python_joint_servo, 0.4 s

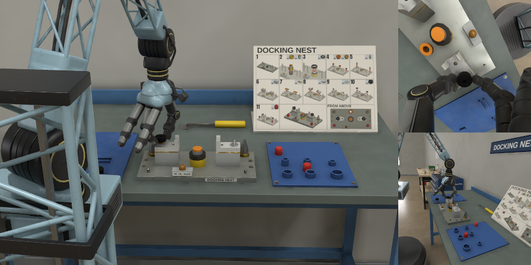R joints 29 17 14 127 -7 36 -158, 529 -137 99, -1 0 -100, -85 52 1, 31, tips 0 -28 176, 30 121 160, 0 26 178, -30 125 157. Torso joints 479. Base. Camera -911 -462 750, 91 13 -40, 14 -99 -1
arm.servo_j([0.499, 0.305, 0.246, 2.222, -0.127, 0.635, -2.756])
arm.gripper.move(0.031)
arm.move_thumb(0.000, -0.028, 0.176)
arm.move_index(0.030, 0.121, 0.160)
arm.move_middle(0.000, 0.026, 0.178)
arm.move_ring(-0.030, 0.125, 0.157)
torso.move(0.479)
base.move(0.000, 0.000, 0.000)

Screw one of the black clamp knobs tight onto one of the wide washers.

arm.servo_j([0.407, 0.298, 0.143, 2.224, -0.076, 0.628, -2.319])
arm.gripper.move(0.013)
arm.move_thumb(0.000, -0.015, 0.172)
arm.move_index(0.030, 0.112, 0.167)
arm.move_middle(0.000, 0.006, 0.171)
arm.move_ring(-0.030, 0.114, 0.165)
